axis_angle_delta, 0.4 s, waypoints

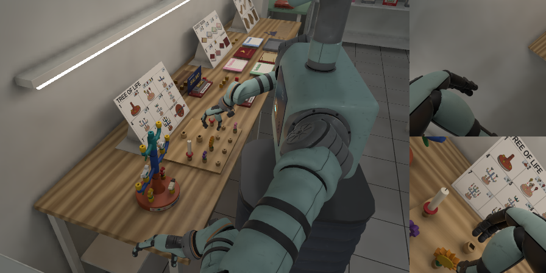R 269 -405 145, 0 0 -100, 97 -25 0, 41, tips 13 13 104, 18 66 105, 3 66 105. L 348 261 206, 42 0 -91, -91 0 -42, 81, tips 13 10 103, 18 -89 104, 3 -90 105. Base. Camera 178 705 925, 9 -80 -60, -99 -11 0

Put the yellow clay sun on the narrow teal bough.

right position: 0.0 0.0 -2.5; gripper: 3.2; thumb: 0.0 0.5 0.0; index: 0.0 -0.5 0.0; middle: 0.0 -0.5 0.0
left position: 0.0 0.0 0.0
base: 0.0 0.0 0.0
